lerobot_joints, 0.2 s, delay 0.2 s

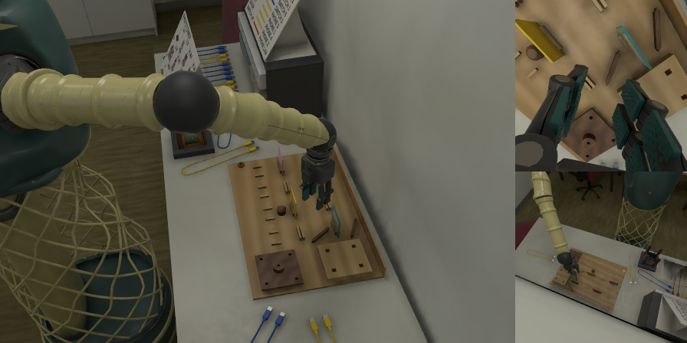R joints 116 44 30 93 -69 -49 4, 768 -401 989, 0 0 -100, 46 -89 0, 40. Torso joints 838. Base. Camera 367 -1327 2068, 18 70 -70, 96 -29 -5
{"j1.pos": 115.6, "j2.pos": 43.8, "j3.pos": 29.7, "j4.pos": 93.5, "j5.pos": -68.7, "j6.pos": -49.3, "j7.pos": 4.2, "grip.pos": 36, "t1.pos": 837.7, "forward.pos": 0.0, "left.pos": 0.0, "turn_left.pos": 0.0}

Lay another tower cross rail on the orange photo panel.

{"j1.pos": 111.0, "j2.pos": 42.9, "j3.pos": 29.2, "j4.pos": 89.5, "j5.pos": -68.8, "j6.pos": -45.9, "j7.pos": 4.2, "grip.pos": 36, "t1.pos": 837.0, "forward.pos": 0.1, "left.pos": 0.0, "turn_left.pos": 0.0}
